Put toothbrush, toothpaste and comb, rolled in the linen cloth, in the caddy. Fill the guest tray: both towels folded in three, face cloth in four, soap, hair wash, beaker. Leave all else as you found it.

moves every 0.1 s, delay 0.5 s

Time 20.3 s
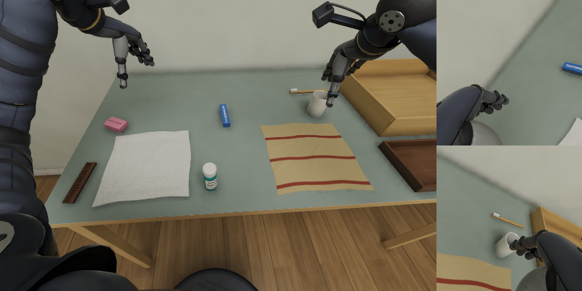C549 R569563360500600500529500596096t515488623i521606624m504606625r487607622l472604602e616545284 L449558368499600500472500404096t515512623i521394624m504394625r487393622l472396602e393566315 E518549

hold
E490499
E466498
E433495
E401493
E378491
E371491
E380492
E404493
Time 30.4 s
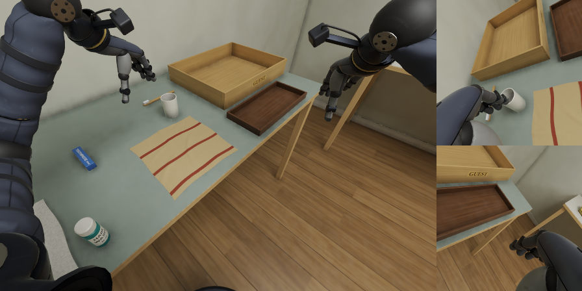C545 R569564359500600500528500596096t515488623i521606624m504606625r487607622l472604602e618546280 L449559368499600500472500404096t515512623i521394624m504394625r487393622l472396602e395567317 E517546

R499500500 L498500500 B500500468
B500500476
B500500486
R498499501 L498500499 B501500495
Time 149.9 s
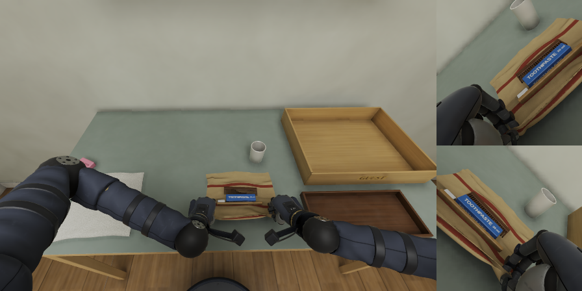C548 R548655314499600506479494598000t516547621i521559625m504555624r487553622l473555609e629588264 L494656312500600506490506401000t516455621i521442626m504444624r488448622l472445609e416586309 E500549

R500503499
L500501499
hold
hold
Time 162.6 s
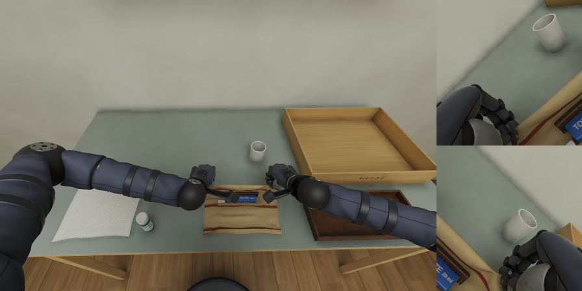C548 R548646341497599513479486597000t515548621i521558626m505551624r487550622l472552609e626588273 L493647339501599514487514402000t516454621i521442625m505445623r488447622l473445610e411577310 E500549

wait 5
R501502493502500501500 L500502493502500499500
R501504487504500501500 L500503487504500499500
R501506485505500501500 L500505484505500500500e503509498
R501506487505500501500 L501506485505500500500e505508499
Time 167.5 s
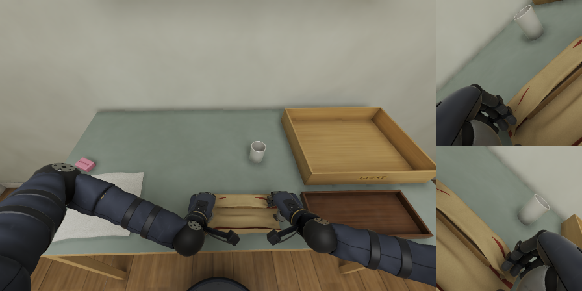C548 R549655320496599513477486596027t515526625i521568625m504568625r488568621l473571609e629589261 L494656318502599514484514402028t514474624i521432625m504432625r488431622l473429610e413588306 E500549

L501500497
L500500500
hold
R500500501l500499500 L500500501i500501500
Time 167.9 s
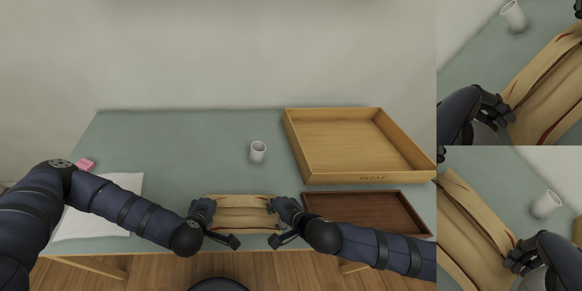C548 R548655312499600503473497596035t515522625i521572625m504572625r488573622l472575609e630588262 L494655310500600503480503402035t515478624i521428625m504428625r488428622l472426610e413587307 E500549

R500499505499501500500e499498507 L500500505499499500500
R500499510497503500500t500501500i500498500m500499500r500499500l500498500 L500499510497497500500t500499500i500501500r500501500l500501500
R501498519496505499500 L499498518496495501500t500495500i500502500m500502500
R501498525495507499500t500502500i500499500r500498500l500498500 L498498524495493501500t500498500r500502500l500502500e500491505
R501497528494508499500t501506499i500498500m500498500 L498498526494492501500t500494499i500503499e500490506
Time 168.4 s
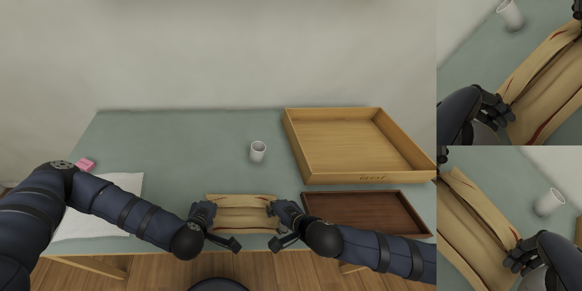C548 R548655311499600502473498596036t515521625i521572625m504572625r488573622l473575609e630588261 L494656309500600503480503402036t515478624i521428625m504428625r488427622l473425610e413588306 E500549

R501497526494508499500t500502500i500499500m500499500r500498500 L498497526494492500500t500501500i500499500r500502500l500502500e501490505
R501497521496506499500i500499500m500499500 L499497520496494500500t500497500i500501500m500501500r500501500
R500498514498504499500 L500499513498496501500t500494499i500503500m500502500
R500498506499502500500 L500500506499498500500t500492498i500505499m500502499
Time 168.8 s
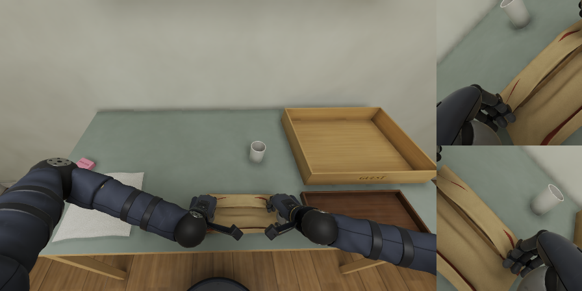C548 R548655318500600497480503598034t515522625i521571625m504571625r488572621l472573609e627589267 L494655316499600497487497401031t515475624i521430625m504429625r488429622l472426610e413585308 E500549

Lt500504500i500499500m500501500
L500499500500500500500m500499500
R500500500 Li500497501
hold
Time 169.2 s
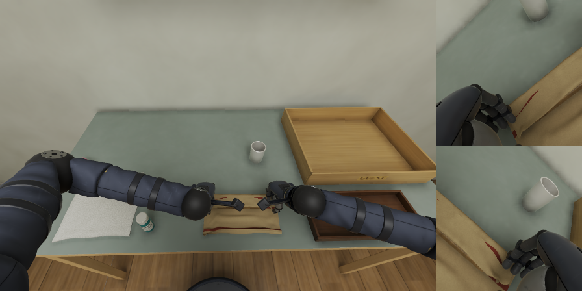C548 R549654327501599490489510599030t515524625i521570625m504570625r488570621l472572609e624591273 L493654325499600490497490401026t515472624i521432625m504431625r488430622l472428610e414582309 E500549

hold
R500502500 L500502500
R500504499 L500504500
R499507499 L500507500
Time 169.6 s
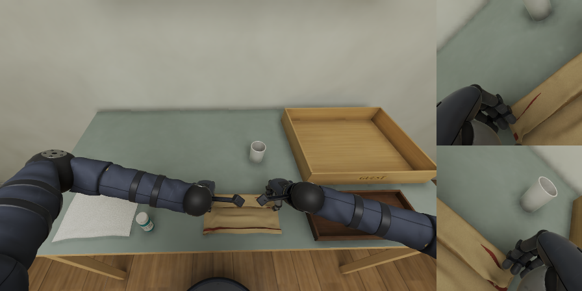C548 R549653328501599489489511599030t515524625i521569625m504570625r488570621l472572609e624591274 L493654325499599490497490401030t515475624i521431625m504431625r488430622l472428610e414582309 E500549

R499509499 L500508501
R499510499 L500509501
R499510499 L500510500
R499509499 L500510500
R500509499 L500509500
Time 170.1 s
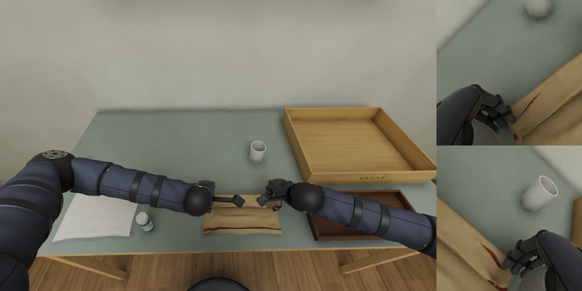C548 R549655327501599489489511599030t515524625i521569625m504570625r488570621l472572609e623591274 L493655325499599490497490401030t515476624i521431625m504430625r488430622l472428610e414583309 E500549

R500507499 L499506501
R499505499 L499504500
L500502500
R500501500 L500501500
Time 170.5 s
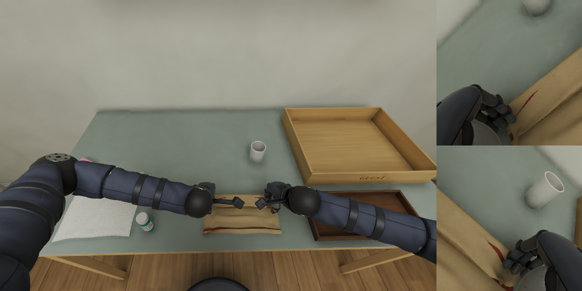C548 R548659327501599489489511599030t515524625i521569625m504570625r488570621l472572609e622593273 L494659326499599490497490401030t515476624i521431625m504430625r488430622l472428610e414585308 E500549

hold
hold
R500500499m499500500 L500500498
R500500497 L500500497
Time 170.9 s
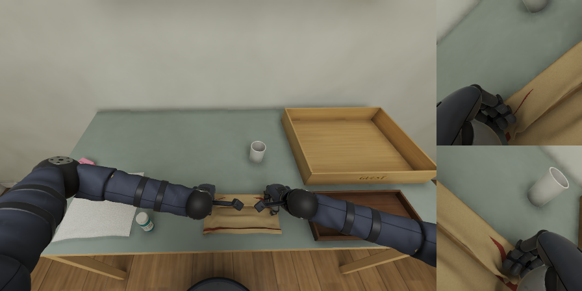C548 R548662327501599489489511599030t515524625i521569625m504570625r488570621l472572609e622594273 L493662326499599490497490401030t515476624i521431625m504430625r488430622l472428610e415586308 E500549

R500501495 L500501495
R500501493 L500500494
R500500492 L500500492
R500501492 L500500492e502500501
R501501492 L500500493
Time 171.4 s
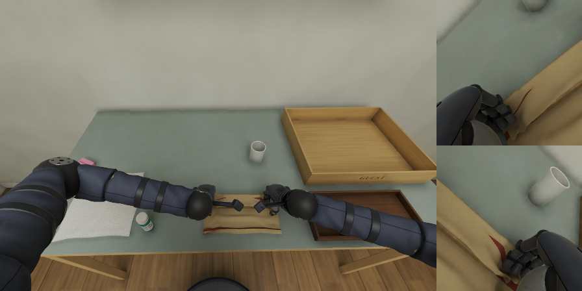C548 R548662326501599490489510599030t515524625i521569625m504569625r488570621l472572609e622594272 L494662325499599490497490401030t515476624i521431625m504430625r488430622l472428610e415587308 E500549

R501501492m501500500 L500500493
R500501494 L500500494
R500500496i500499500 L500500496
hold
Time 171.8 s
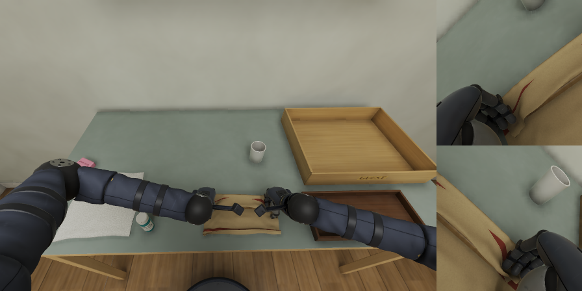C548 R548662323501599490489510599030t515524625i521569625m503569625r488570621l472572609e623594271 L494662322499599490497490401030t515476624i521431625m504430625r488430622l472428610e415587307 E500549

hold
hold
R500498500 L500497500
R500494499 L500494499
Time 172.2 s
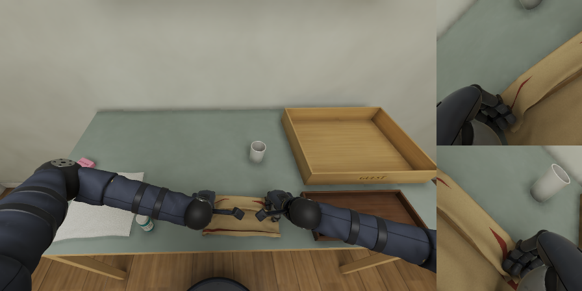C548 R548662321501599490489510599030t515524625i521569625m504569625r488570621l472572609e623594270 L494662320499599490497490401030t515476624i521431625m504430625r488430622l472428610e415588307 E500549

R500490499 L500491499
R499488498i500501500 L500489499
R500489498500496500500 L500490499500504500500
R500491498501491500500 L501492497501509500500
R500493497501487500500 L501493495501513500500e494488503
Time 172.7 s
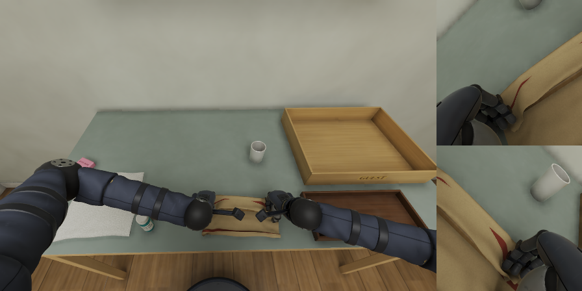C548 R548661321501599490489510599030t515524625i521569625m504569625r488570621l472572609e624593269 L494661320499599490497490401030t515476624i521431625m504430625r488430622l472428610e415587307 E500549

R499495495501484501500 L501494495502516499500e491487502
R499496494502483501500 L500495494502517499500e490488500
R499496493502483501500 L500496492501517499500
R499496492501483501500 L501497492501517499500
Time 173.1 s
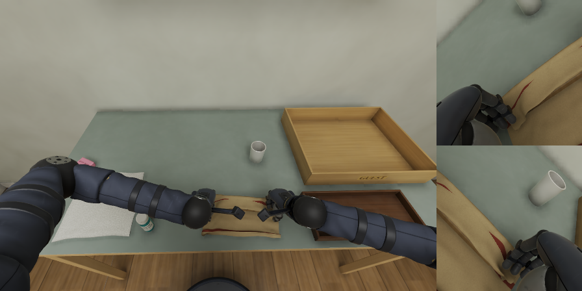C548 R548656320501599490485510598030t515524625i521569625m504569625r488570621l472572609e625592269 L494657319499599490493490401030t515476624i521431625m504430625r488430622l472428610e414586308 E500549

R500498492501483501500 L501498492501517499500
R500498492502483501500 L501498492502517499500
R500498492502483501500 L501499492502517499500e494489501
R499499492501483501500 L501499492501517499500
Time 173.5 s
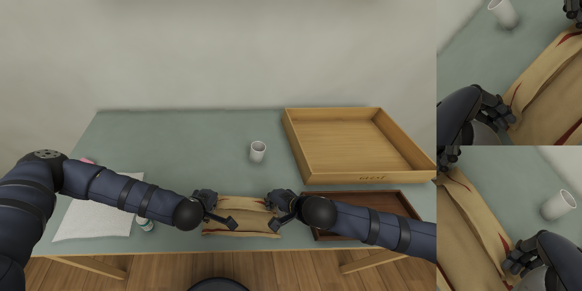C548 R548654318502600493459507591030t515524625i521570625m504569625r488570621l472572609e629585268 L494655316498600493467493406030t515476624i521431625m504430625r488430622l472428610e409580308 E500549

R499500493501483501500 L501499493501517500500
R500500493501483501500 L501500493501517499500
R500500493500483501500 L501500494500517499500
R500500493500483501500e502488506 L500500494500517499500
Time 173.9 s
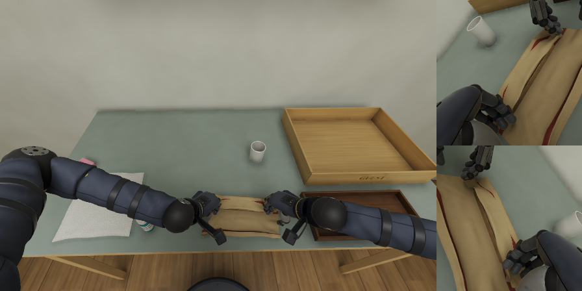C548 R548654315503600496440505580030t515524625i521570625m504569625r488570621l472572609e631581266 L494654313497600496446495416030t515476624i521431625m504430625r488430622l472428610e407578308 E500549

R499500494500483501500 L500500494500517499500
R499500494500483501500 L500500493500517499500
R499500493500483502500 L501500494501517498500e503485505
R500500493501483502500 L501500494501517498500
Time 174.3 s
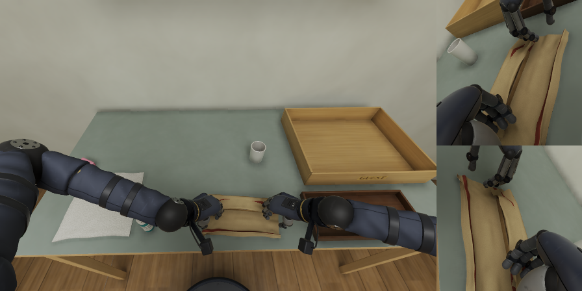C548 R548653311502600498419503559030t515524625i521570625m504569625r488570621l472572609e633576266 L495654310498600499424497435030t515476624i521431625m504430625r488430622l472428610e404572308 E500549

R500501494501483501500 L501501493500517499500
R499501493500483501500 L501501494500517499500
R499502493500483501500 L501501495500516499500
R499502495500485501500 L500501496500515499500
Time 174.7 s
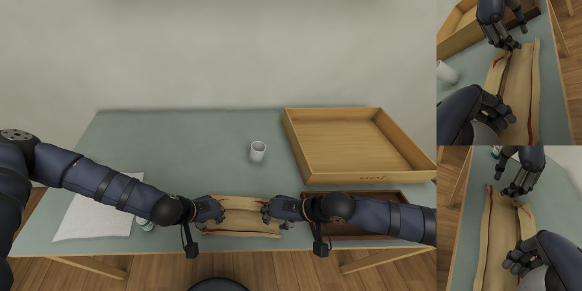C548 R547653309501600499407501537030t515524625i521570625m504569625r488570621l472572609e634572269 L495654307499600500410499456030t515476624i521431625m504430625r488430622l472428610e404566310 E500549

R499501495500487501500 L500501496500513500500
R500501496500491500500 L500501496500509500500
R500501497500494500500 L501500497500506500500
L500500498
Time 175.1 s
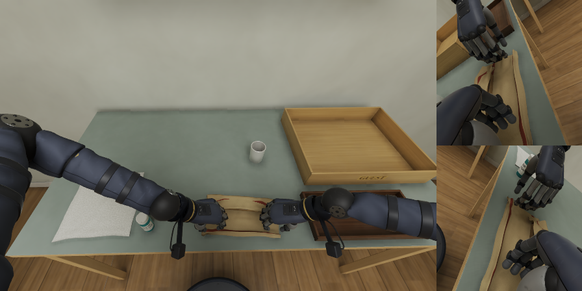C548 R547654306499600500401499512030t515524625i521570625m504569625r488570621l472572609e633571271 L496654305501600501402501480030t515476624i521431625m504430625r488430622l472428610e408559313 E500549

R500500499500499500500
hold
hold
Lt500501501i500498501m500501500
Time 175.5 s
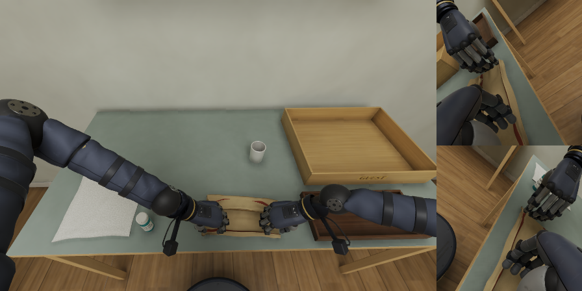C548 R547654304499600500400499497030t515524625i521570625m504569625r488570621l472572609e632571272 L496655303502600501400502495030t515476624i521431625m504430625r488430622l472428610e412554316 E500549

Lt499508502i499489502m500508496r500505498l500501499
Lt500518502i497479501m501519479r501521485l503514495
Lt500529500i495470498m502525460r502528467l506528480
Lt501525498m502516459r502523454l506529463
Lt500518497i497486497m501506476r501507464l503517459
Li499495498m500501491r501501479l501505475
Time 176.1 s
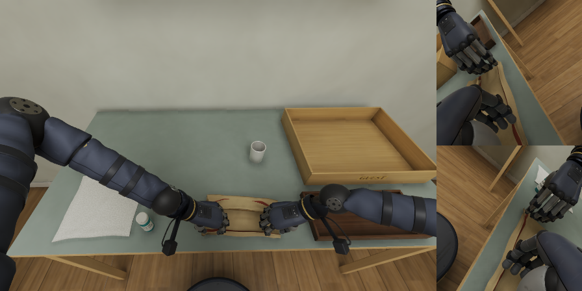C548 R547654304499600500400499497030t515524625i521570625m504569625r488570621l472572609e633571272 L496655303501600501400502496032t515477624i521429626m504431625r488430621l472428610e412554316 E500549

Lm500500495
Lr500500498l501500498
Lt500501500r500500498l501500498
Rt500495501i499506502m500495497r500499499
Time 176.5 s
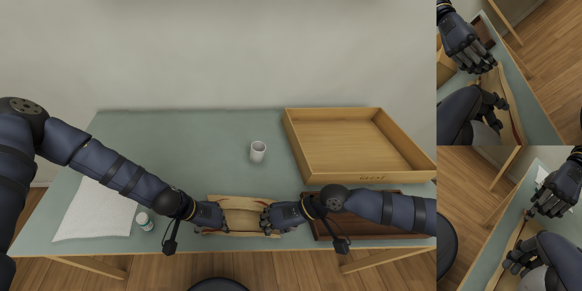C548 R547654304499600500400499497030t515524625i521570625m504569625r488570621l472572609e633571272 L496655303502600501400502496064t515506625i516398625m506457582r490461580l479460580e412554316 E500549

Rt500484502i498518502m500483485r500487493l501494499 Lr500500499l500500498
Rt500474500i496526500m501475467r502472473l505476487
Rt501473498i495525497m502481458r502474457l507468469
Rt500479496i496519496r502486456l505476459 Ll500499499
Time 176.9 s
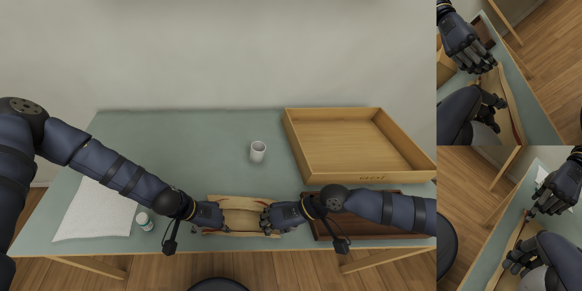C548 R547654304499600500400499497030t515524625i521570625m504569625r488570621l472572609e633571272 L496655303502600501400502496069t515512623i515399625m506457575r490460567l479462563e412554316 E500549

Rt500487497m501499483l502491468
Rm500501493
Rr500501497
Rm500500499r500500498l500500498
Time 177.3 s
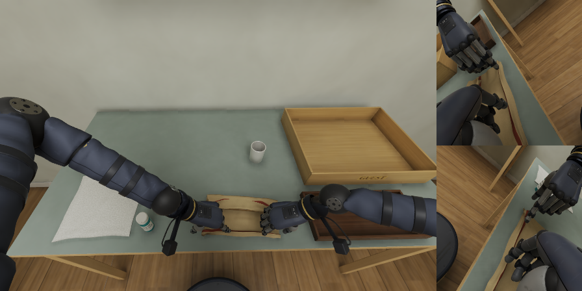C548 R547654304499600500400499497050t515505626i518592627m505547600r489547603l476555602e633571272 L496655303501600501400502496069t515512623i515399625m506457575r490460566l479462561e412554316 E500549

Rl500500498
hold
Rl501500498
hold
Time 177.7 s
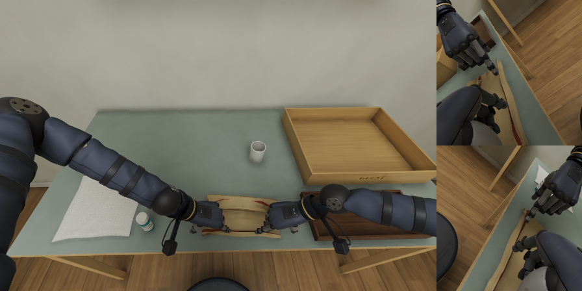C548 R547654304499600500400499497072t515488623i515606624m506544575r490540567l479539564e633571272 L496655303502600501400502496069t515512623i515399625m506457575r490460566l479461560e412554316 E500549

Rl500500498
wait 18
Rt500502501i500498501 Lt500498500i500498499
R499501500500499500500t500506502i500494502 L501501500t500493501i499502500
R499502500500498500500t500507502 L501501501500501499500t500490502i500505501m500500499l500500499
R499502500t500507501i500498501 L501502501t500494501i500500499
R499503500500498500500t500505500i500495500 L501503501500501500500t500494501i500503499
R498504499500498500500t500507500i500491500 L501504500t500492500i500503498
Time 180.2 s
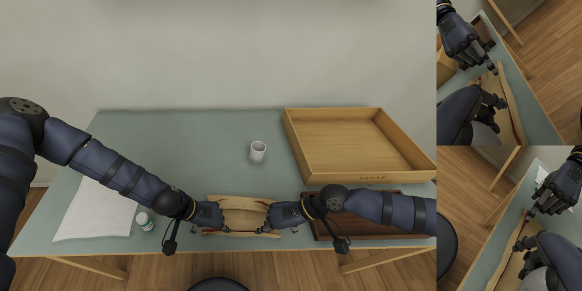C548 R547654304499600500400499497072t515488623i515606624m506543575r490540566l478539560e633571272 L496655303501600501400502496069t515512623i516399625m506457575r490460566l479461560e412554316 E500549

R498505499500498500500t500511500i500491500 L501505500t500489500m500500501
R498505499500498500500t500511500 L501505500500501500500t500490500i500507499
R499505499500497500500t500511500i500493499 L501505500t500490500i500511500
R499506500t500510500i500491500 L500506500500501500500t500490500i500512500
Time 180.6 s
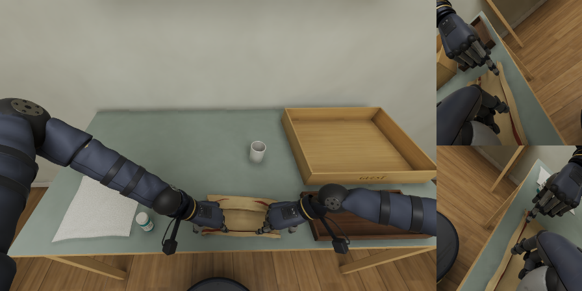C548 R547655304499600500400499494060t515496625i515599626m506543575r490540566l478539560e632572273 L497656303502600500400502497056t515503625i515406627m506457574r490460566l479461559e413555316 E500549

R500506500500498500500t500510500i500490500 L500507499500501500500t500491500i500512500
R500506500500498500500t500509500i500489500 L500507500t500491500i500505500
R500507501t500499500i500496500 L500507500t500497500i500505500
R500508501t500504499i500494499m500500499r500500499l501501499 L500507500t500497500i500503500
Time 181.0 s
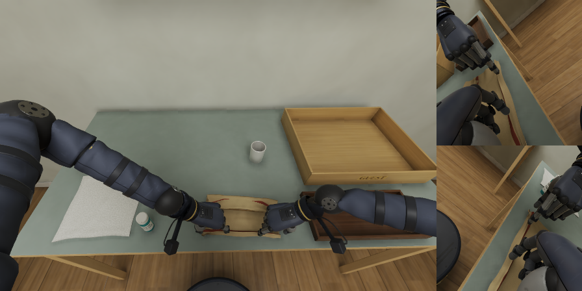C548 R546658304499600500400498490043t515508625i515589626m506543575r490540566l478539560e631574275 L497658303502600500400502498039t515490625i515415625m506457575r490460566l479461559e414556316 E500549

R500507500t500501500i500496500m500500499r500501500l500501500 L500507500t500499499
R499506500t500504500i500495500 L501507500t501491498i501509498m500500498r500500499l500500499
R500505500t500502500i500497500r500500501 L501505500t500496499i500503499m500500499r500499500l501500500
R500505500t501512498i501489498m500500498r500500498l501500498 L500504500t500492499i500507499m500500498r500500498l501500499
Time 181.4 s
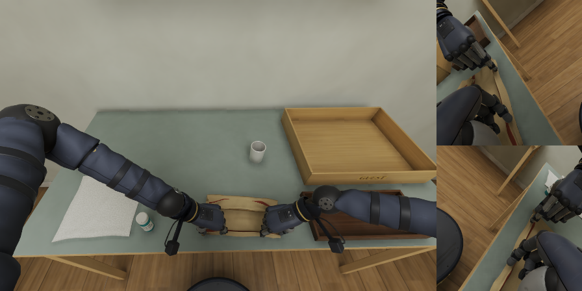C548 R546661304499600499401498488027t515518625i515576626m506543575r490540566l478539560e630575276 L497661303502600500400502499024t515480625i515426625m506457575r490460566l479461559e414559316 E500549

Rt501520495i502482495m500500497r500500497 Lt500492499i500506499m500500497r500500497l501500497
Rt501521496i502484496m500500497l501500497 Lt500493499
Rt501512498i501493498m500500497r500500497l501500497 Lt501497500i500502500m500500497r500500497
R500502500t500500501i499502501m500500497r500500497 Lt500501501m500500497r500500497l500500498
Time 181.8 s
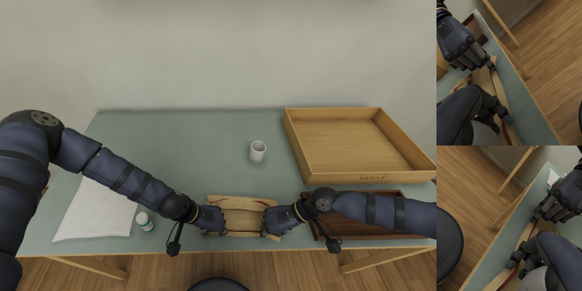C548 R546663304499600500401499488024t515519624i515572626m506543574r490541566l478539560e629576276 L497663303502600500400502499015t515475623i516433624m506457573r490460565l479461559e415561316 E500549

Rt500496502i499504502m500500497l500500498 Lt500502501i499498501m500500497
Rt499496502m500500497r500500497l500500498 Lm500499498r500499499l500499499
Rt499495502i499503502m500500497l500500498 Lm500499500
Lm500500501l500500501
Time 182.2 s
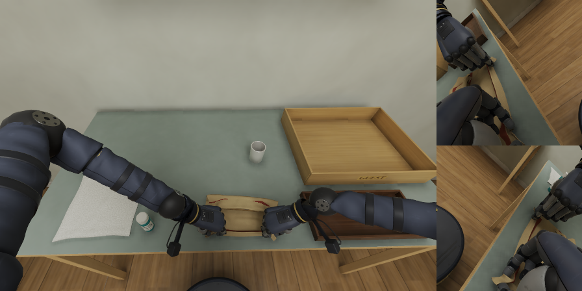C548 R546664304499600499401499488000t516537621i517555621m506543570r490540563l479540557e629577276 L497664303502600500400502499006t515469622i516438624m506457570r490460562l479461556e415561316 E500549

R500502500t499493502i499506502m500500502r500500501l500500501 L500503501t500504501i500498500m500500502r500500502l500500502
Rt500491502i499508502r500500502l501499503 L501503501i500497501m500501504l500500503
R499502500t499491502i498510502m500500507r500501505l500499505 Lt500505502m500502504l500500503
Rt499493502i498507502r500500504 Lt500503501i499497501m500500505r499500504l500501503
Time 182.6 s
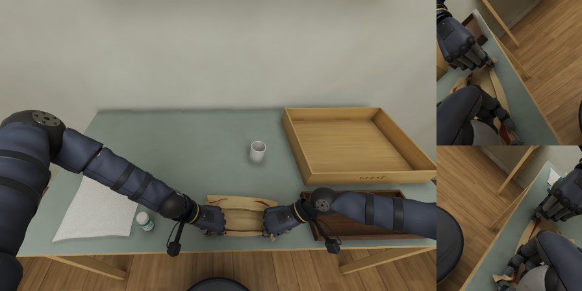C548 R546663304499600500401498488000t516537622i517557623m507544566r490540559l479540554e629577276 L497663303502600500400502499007t515469623i516437624m506456567r491459560l479460554e415561316 E500549

R499503500t499494502i498506501m500500505r500500504l500500503 L500503501t500495500i500505499m500499502r499500503l500501501
Rt500497502i500503501 L501504501t501488497i501512496m500499498r500500499l501500498
R500504500t501505499i501495499l500501500 Lt501484496i502516495m500500497
R500504500t501513497i502487497m500500497r500500497l501501498 L502503500m500500497r500500497
